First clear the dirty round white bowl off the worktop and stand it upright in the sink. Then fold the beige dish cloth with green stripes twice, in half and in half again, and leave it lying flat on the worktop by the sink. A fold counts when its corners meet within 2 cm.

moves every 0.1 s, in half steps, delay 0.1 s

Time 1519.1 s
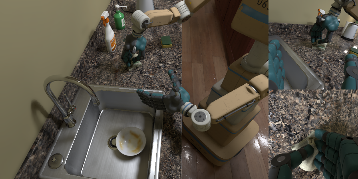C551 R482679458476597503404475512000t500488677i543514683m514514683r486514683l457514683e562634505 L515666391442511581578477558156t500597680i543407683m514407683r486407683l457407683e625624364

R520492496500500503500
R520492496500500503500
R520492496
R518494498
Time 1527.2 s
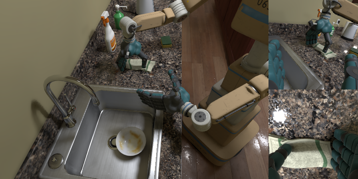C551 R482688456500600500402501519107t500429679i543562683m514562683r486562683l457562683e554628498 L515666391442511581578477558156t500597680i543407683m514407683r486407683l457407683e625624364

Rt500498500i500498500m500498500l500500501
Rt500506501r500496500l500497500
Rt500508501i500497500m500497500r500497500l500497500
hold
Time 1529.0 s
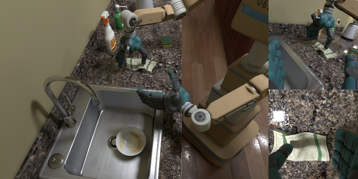C551 R482679457499600499401499517108t500432681i543566684m514566684r486566684l457566684e553626501 L515666391442511581578477558156t500597680i543407683m514407683r486407683l457407683e625624364

R497480503t500491500i500508500m500508500r500508500l500508500
R499486501t500487500i500512500m500512500r500512500l500512500
Rt500487500i500511500m500511500r500511500l500511500
Rt500486500i500510500m500510500r500510500l500510500
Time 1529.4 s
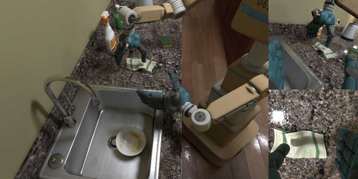C551 R481676457498600498401499516131t500421681i543577684m514577684r486577684l457577684e552625502 L515666391442511581578477558156t500597680i543407683m514407683r486407683l457407683e625624364

Rt500490500i500509500m500509500r500509500l500509500
hold
hold
R510496498t500501500i500499500m500499500r500499500l500499500
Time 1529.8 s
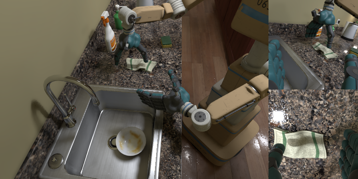C551 R481676457498600498401499516149t500411681i543586684m514586684r486586684l457586684e552625502 L515666391442511581578477558156t500597680i543407683m514407683r486407683l457407683e625624364

R515496495t500503500i500497500m500497500r500497500l500497500
R522496493t500504500i500496500m500496500r500496500l500496500
R527496492501502501500t500502500i500499500m500499500r500499500l500499500
R529496492t500509502i500497501m500497501r500497501l500497501
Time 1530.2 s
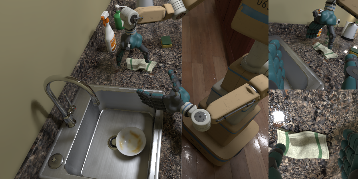C551 R484676456498600499401498516143t500414681i543583684m514583684r486583684l457583684e553626502 L515666391442511581578477558156t500597680i543407683m514407683r486407683l457407683e625624364

R531498490t500503500i500496500m500496500r500496500l500496500
R528500490501502499500t500508500i500491500m500491500r500491500l500491500
R525504493t500509499i500490499m500490499r500490499l500490499
R524504495t500509499i500490499m500490499r500490499l500490499
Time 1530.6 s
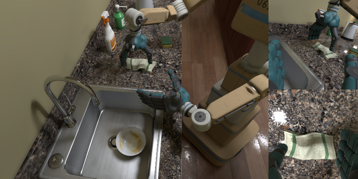C551 R490677454498600500402498518127t500422681i543575684m514575684r486575684l457575684e557630502 L515666391442511581578477558156t500597680i543407683m514407683r486407683l457407683e625624364

R524502495500502500500t500509499i500490499m500490499r500490499l500490499
R521502495t500510499i500490500m500490500r500490500l500490500
R517506496t500511499i500494500m500494500r500494500l500494500
R511506497t500511500i500494500m500494500r500494500l500494500
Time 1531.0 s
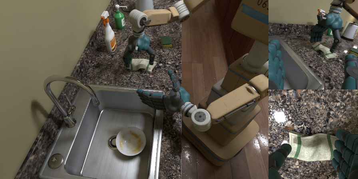C551 R493678453498600500402498519108t500431680i543564683m514564683r486564683l457564683e559632503 L515666391442511581578477558156t500597680i543407683m514407683r486407683l457407683e625624364

R508506497500502500500t500505500i500495500m500495500r500495500l500495500
R504510498t500506500i500495500m500495500r500495500l500495500
R503512500i500495500m500495500r500495500l500495500
R503514500t500505500i500498500m500498500r500498500l500498500
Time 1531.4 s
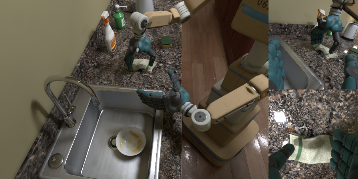C551 R494681453498600500402498520095t500438680i543559683m514559683r486559683l457559683e561633502 L515666391442511581578477558156t500597680i543407683m514407683r486407683l457407683e625624364

R506514500t500502500i500498500m500498500r500498500l500498500
R506510500t500505500i500498500m500498500r500498500l500498500
R503506500t500509500i500495500m500495500r500495500l500495500
R503506500t500501500i500499500m500499500r500499500l500499500
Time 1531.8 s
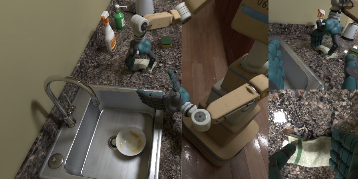C551 R494685453498600500402498520089t500442680i543556683m514556683r486556683l457556683e562634502 L515666391442511581578477558156t500597680i543407683m514407683r486407683l457407683e625624364

R503506500t500498500
R503506500i500501500m500501500r500501500l500501500
R503508500
R504508501
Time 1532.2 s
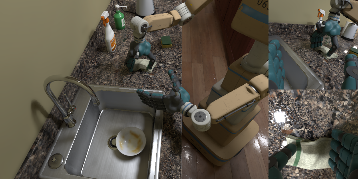C551 R494687453498600500402498520087t500443680i543555683m514555683r486555683l457555683e562635501 L515666391442511581578477558156t500597680i543407683m514407683r486407683l457407683e625624364

R504504501
R504502501
hold
R504502501
Rt500498500
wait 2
